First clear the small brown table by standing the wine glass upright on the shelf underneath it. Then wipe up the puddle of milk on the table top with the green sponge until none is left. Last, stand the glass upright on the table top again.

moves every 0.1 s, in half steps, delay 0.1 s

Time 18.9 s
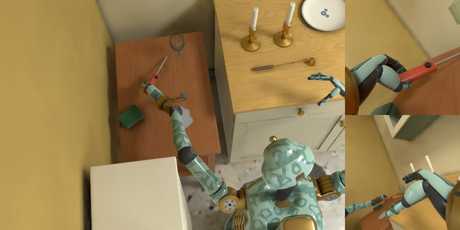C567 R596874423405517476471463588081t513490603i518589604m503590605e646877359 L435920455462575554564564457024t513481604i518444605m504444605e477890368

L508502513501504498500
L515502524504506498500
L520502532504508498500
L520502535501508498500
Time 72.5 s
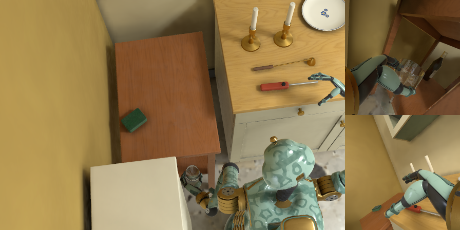C567 R596874423404517476471463588081t513490603i518589604m503590605e646877359 L479999380508535593600500492061t512496605i517423605m503422605e519955371

L536430464503468499500
L523436479502464501500
L516444491502462501500
L509448497503462499500
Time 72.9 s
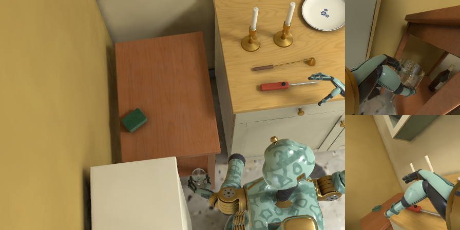C567 R597874423404517476471463588081t513490603i518589604m503590605e646877359 L485986373487535593599500514061t512496605i517423605m503422605e525946378

L507450497503462499500
L504450498502462501500
L501450498502462501500
L499450497502462501500
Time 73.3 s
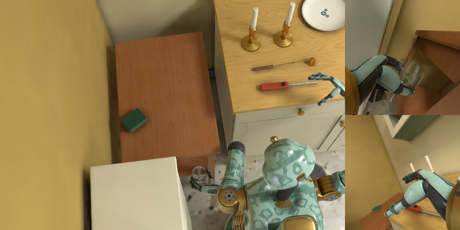C567 R597874423404517476471463588081t513490603i518589604m503590605e646877359 L486973372457534584589500546061t512496605i517423605m503422605e524930385

L499450497500464500500
L498450496500464500500
L496452495502462501500
L492452494502462501500t500481499i501512501m501507500
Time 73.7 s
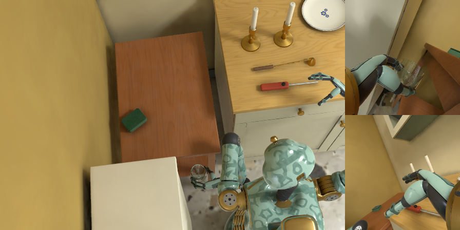C567 R597874423404517476471463588081t513490603i518589604m503590605e646877359 L485962371435535567572500570061t512496605i517423605m503422605e518911388

L488450492502462501500
L487450491502464501500
L483450489502464501500
L479448488502462501500e466434465
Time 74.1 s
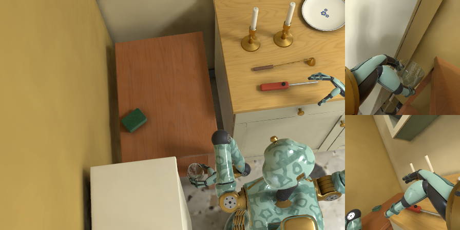C567 R597874423404517476471463588081t513490603i518589604m503590605e646877359 L482951369418534546549500587061t511496604i518423606m504422605e508895385

L473444490501462503500e471430457
L471436490501462503500e475430447
L468426491500464500500t503482499e487426436
L464412496500466500500e504424426
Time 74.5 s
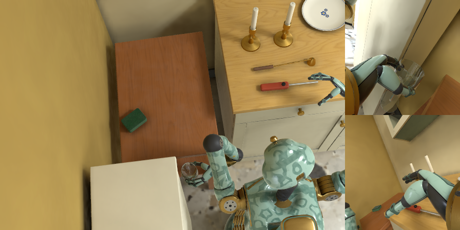C567 R597874423404517476471463588081t513490603i518589604m503590605e646877359 L476937367408534519521500598061t511496604i518423606m504422605e500880375

L463402502501472503500e519432424
L464398507501480503500e535446429
L470398521e548460446
L476404539501506503500e556476465
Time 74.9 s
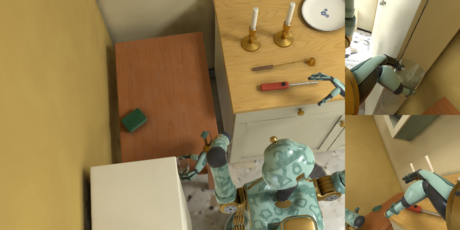C567 R597874423404517476471463588081t513490603i518589604m503590605e646877359 L468916367406535501501500600061t512496605i518423606m504422605e503864358

L484420561499520504500e561490488
L491442578499532504500e549500506
L497462587499540504500e526506515
L499476588499542504500
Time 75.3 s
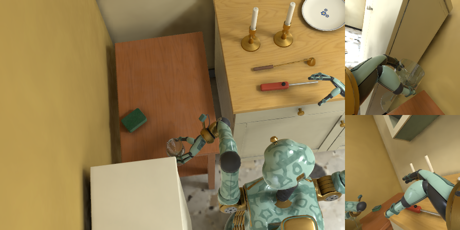C567 R597874423404517476471463588081t513490603i518589604m503590605e646877359 L466900382408535516517499599061t512496605i518424606m504422605e514860352

L501484585501542503500
L504490582499542502500
L506496581499542502500t503481499i499511500
L506500581502540501500
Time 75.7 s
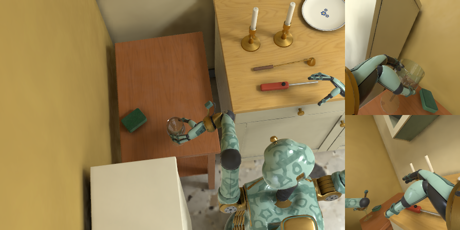C567 R596874423404517476471463588081t513490603i518589604m503590605e646877359 L467897402416535542545500589061t512496605i518424606m504422605e515862355

L506502581502540501500
L506504581501542503500
L507506579499542502500
L507506579500542500500
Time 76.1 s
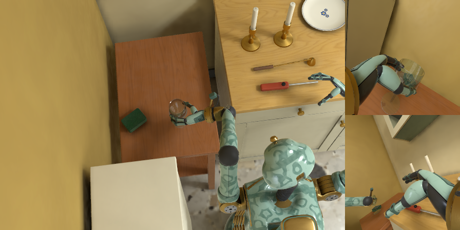C567 R597874423404517476471463588081t513490603i518589604m503590605e646877359 L469897420432534565569500572061t514496605i518423606m504422605e513863358

L507508579502542501500
L507508579502542501500
L506510581500542500500
L506512581500542500500
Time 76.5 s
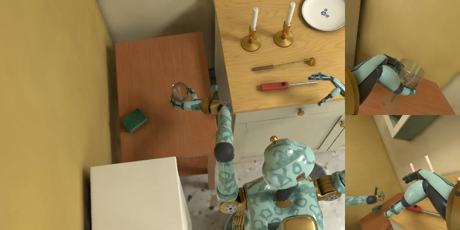C567 R597874423404517476471463588081t513490603i518589604m503590605e646877359 L471897436451534580585500552061t514496605i518424606m504422605e509866362

L507514579500540500500
L509516580500540500500
L509520580501542498500
L507522579503542499500
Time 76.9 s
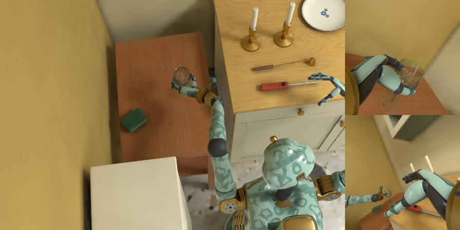C567 R597874423404517476471463588081t513490603i518589604m503590605e646877359 L473900457480535592598500522061t514496605i518424606m504422605e504871368

L506526571502538501500
L506528559500530500500t500481499m500507499
L506526542500522500500
L505526525500516500500
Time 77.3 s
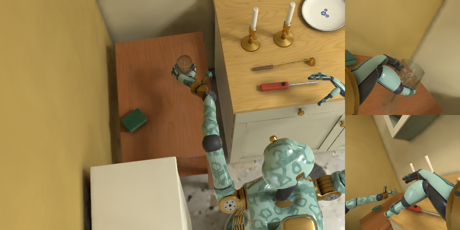C567 R596874423404517476471463588081t513490603i518589604m503590605e646877359 L475905472502534594600500497061t513496605i518424606m503422605e500880375

L506522513501510498500
L503518507501506498500
L502516501
hold
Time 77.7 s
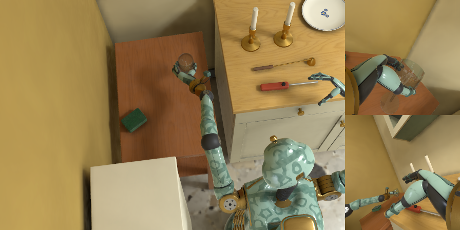C567 R597874423404517476471463588081t513490603i518589604m503590605e646877359 L476909476509534594600500491061t513496605i518424606m503422605e499885378

hold
hold
hold
hold
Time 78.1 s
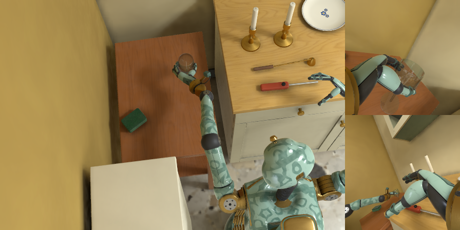C567 R597874423404517476471463588081t513490603i518589604m503590605e646877359 L476909476509534594600500491061t512496605i518424606m503422605e499885378

L498500492
hold
hold
hold
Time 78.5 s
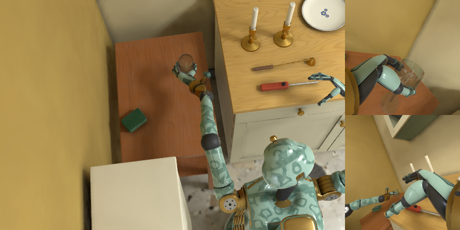C567 R597874423404517476471463588081t513490603i518589604m503590605e646877359 L476909476509534594600500491061t512496605i518424606m503422605e499885378

L501506496t501491500i500506500m500504500
L501508496t499500500i500501500m500501500
Lt500502500i500499500m500499500
L499506497t499503500i500497500m500497500
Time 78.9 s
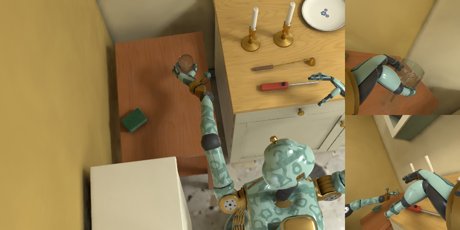C567 R597874423404517476471463588081t513490603i518589604m503590605e646877359 L476910475509534594600500491062t513497605i518423605m504422605e499885378

Lt500503500i500496500m500496500
L499502494t500509500i500492500m500492500
L499498487t500511499i500491499m500491500
L497494476
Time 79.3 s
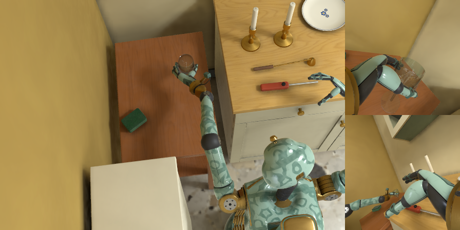C567 R597874423404517476471463588081t513490603i518589604m503590605e646877359 L476911475509534594600500490076t513504605i518416605m504415605e499885378

L496488459
L495482446
L494478433
L493478428
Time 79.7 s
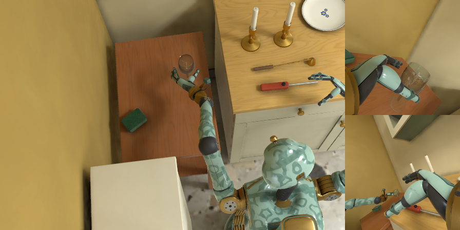C567 R597874423404517476471463588081t513490603i518589604m503590605e646877359 L475907466509534594600500490081t513510603i518411604m504411605e496878372

L493478431
L494482441
L494488458
L495492475
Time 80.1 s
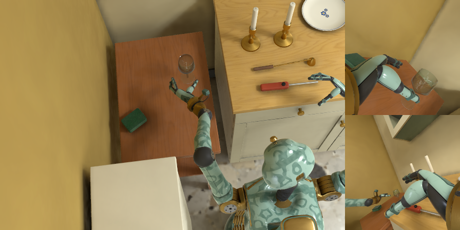C567 R597874423405517476471463588081t513490603i518589604m503590605e646877359 L474903452509534594600500490081t513510603i518411604m504410605e492869360

L498496489
L499498494
hold
hold
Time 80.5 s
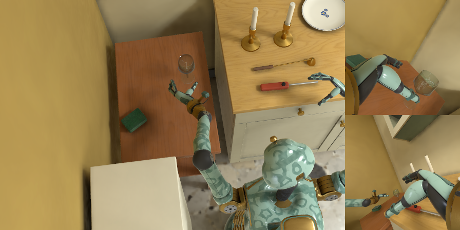C567 R596874423404517476471463588081t513490603i518589604m503590605e646877359 L474902450509534594600500490081t513510603i518411604m504410605e491868357

hold
hold
L498500499
hold
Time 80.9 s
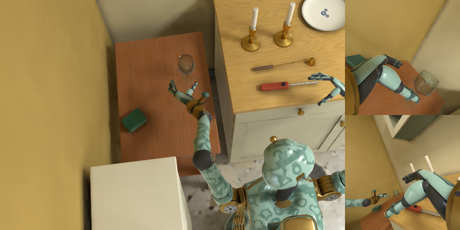C567 R596874423404517476471463588081t513490603i518589604m503590605e646877359 L473902450509534594600500491081t513510603i518411604m504410605e491868357

L498500499
hold
hold
hold
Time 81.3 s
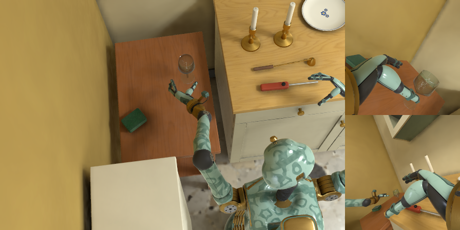C567 R596874423404517476471463588081t513490603i518589604m503590605e646877359 L473902451509534594600500491081t513510603i518411604m504410605e491868357

hold
hold
hold
hold
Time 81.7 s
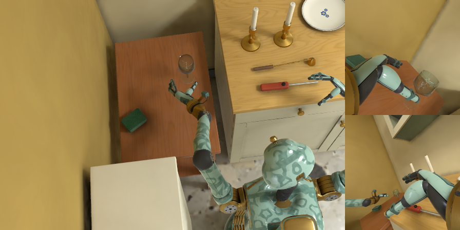C567 R596874423404517476471463588081t513490603i518589604m503590605e646877359 L473902451509534594600500491081t513510603i518411604m504410605e491868357

hold
hold
hold
hold
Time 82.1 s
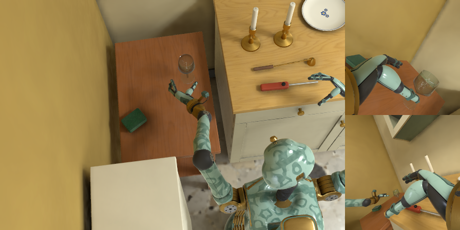C567 R596874423404517476471463588081t513490603i518589604m503590605e646877359 L473902451509534594600500491081t513510603i518411604m504410605e491868357

hold
hold
hold
hold
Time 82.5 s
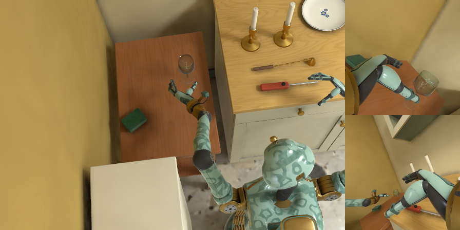C567 R596874423404517476471463588081t513490603i518589604m503590605e646877359 L473902451509534594600500491081t513510603i518411604m504410605e491868357

done
